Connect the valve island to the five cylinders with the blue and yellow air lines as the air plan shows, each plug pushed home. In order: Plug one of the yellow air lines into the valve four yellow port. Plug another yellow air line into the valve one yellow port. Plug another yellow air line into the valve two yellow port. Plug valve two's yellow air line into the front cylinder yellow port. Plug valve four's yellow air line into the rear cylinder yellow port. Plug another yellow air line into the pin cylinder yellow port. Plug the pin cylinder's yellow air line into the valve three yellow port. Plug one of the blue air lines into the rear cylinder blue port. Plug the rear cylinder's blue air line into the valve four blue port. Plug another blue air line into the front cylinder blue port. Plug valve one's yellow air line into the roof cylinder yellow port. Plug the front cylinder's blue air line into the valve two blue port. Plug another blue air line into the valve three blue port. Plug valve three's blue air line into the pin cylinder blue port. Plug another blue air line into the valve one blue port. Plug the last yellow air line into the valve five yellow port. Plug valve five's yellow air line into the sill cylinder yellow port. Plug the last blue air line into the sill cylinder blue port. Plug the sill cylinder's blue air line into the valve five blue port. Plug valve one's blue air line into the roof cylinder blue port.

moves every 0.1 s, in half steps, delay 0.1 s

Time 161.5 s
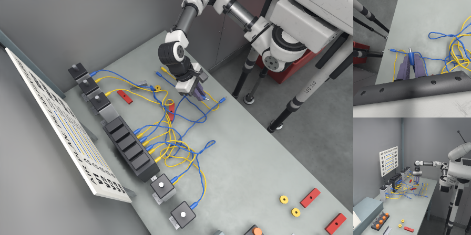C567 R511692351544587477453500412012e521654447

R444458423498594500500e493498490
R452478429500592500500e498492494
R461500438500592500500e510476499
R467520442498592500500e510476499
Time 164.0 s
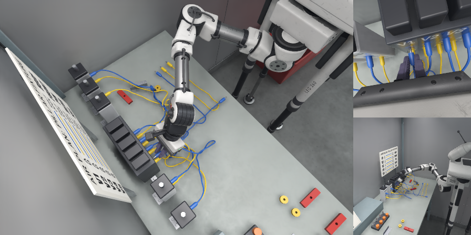C567 R471712302461587469438500578012e502657410

R477498485
R481498487
hold
R494500496
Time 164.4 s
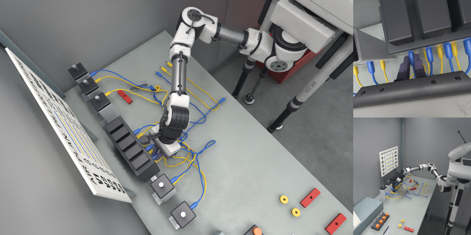C567 R468711300463588470438500578012e501657407

R498500500
R500500502
hold
hold
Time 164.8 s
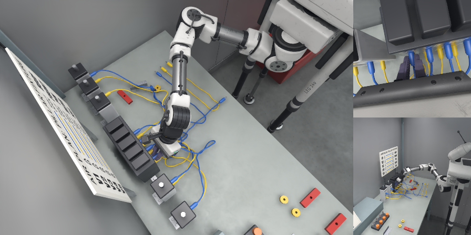C567 R468711300461587469438500578012e501657408

R500500500500500500515
R500500500500500500514
hold
hold
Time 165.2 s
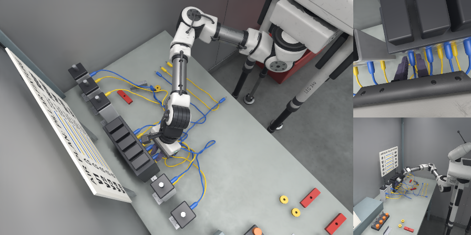C567 R468711300461587469437500578027e501658408

R502496502
R512478509
R521456519e513470519
R528442542500506500500e520464535
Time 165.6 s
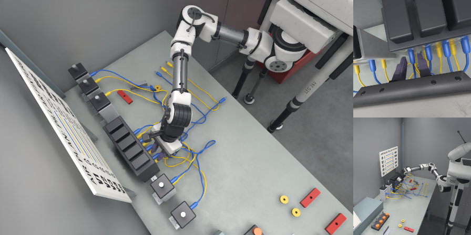C567 R470709301461587469437500578026e502657409

R527442566500516500500e517490553
R517466593500528500500e520502567
R506494614500540500500e530496578
R497512628502546500500e538492580
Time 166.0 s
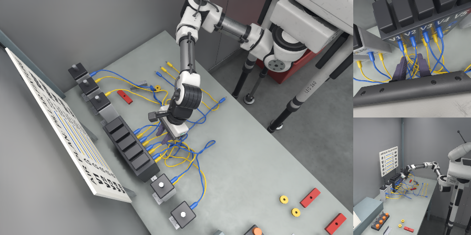C567 R474699316457587474449500586026e506653420

R493520632502548500500e542494578
R493526632500550498500e546496577
R493528634500550498500e550498575
R493526632500550500500e550502571
